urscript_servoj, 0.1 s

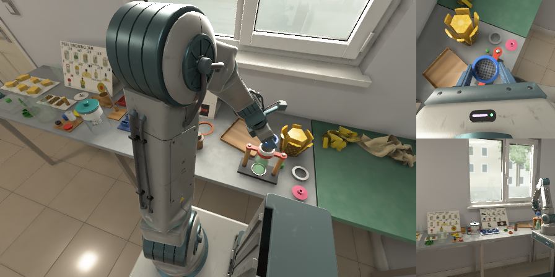R joints 82 10 -23 128 -51 27 -89, -133 -417 227, -50 -27 -82, -47 88 -1, 58. Torso joints 500. Base. Head -72 49. Camera -52 76 734, 21 -63 -75, -95 -32 0
servoj([1.4346, 0.1829, -0.3944, 2.2284, -0.8825, 0.4762, -1.5563])
rq_move(120)
set_torso([0.500])
set_base([0.000, 0.000, 0.0000])
set_head([-1.2482, 0.8498])

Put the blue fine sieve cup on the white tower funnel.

servoj([1.4350, 0.1726, -0.4008, 2.2386, -0.8887, 0.4801, -1.5521])
rq_move(143)
set_base([0.000, 0.000, 0.0004])
